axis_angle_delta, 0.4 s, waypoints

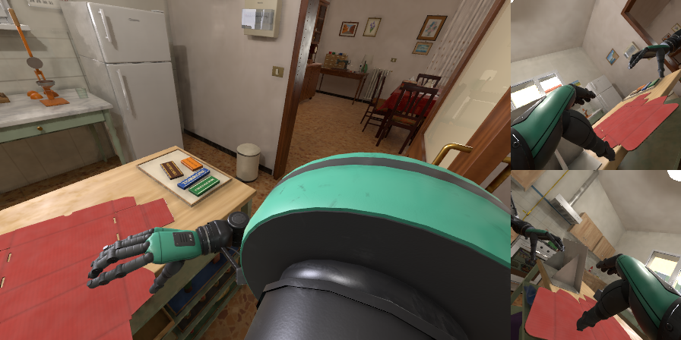R 342 -142 961, 47 67 -57, 33 47 82, 96, tips 15 -12 123, 21 106 124, 4 106 125, -13 107 122, -28 104 102. L 361 153 941, 47 -67 -58, -33 47 -82, 96, tips 15 12 123, 21 -106 124, 4 -106 125, -13 -107 122, -28 -104 102. Base. Head -62 32. Camera 82 -80 1351, 35 -75 -56, -88 -47 8

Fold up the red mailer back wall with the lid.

right position: 0.0 0.0 0.0; rotation: -0.98 -0.17 -0.04 0.8; thumb: 0.0 0.0 0.0; index: 0.0 0.0 0.0; little: 0.0 0.0 0.0
left position: 0.0 0.0 0.0; thumb: 0.0 0.0 0.0; index: 0.0 0.0 0.0; middle: 0.0 0.0 0.0
base: -0.3 -4.7 0.7
head: 0.1 0.0
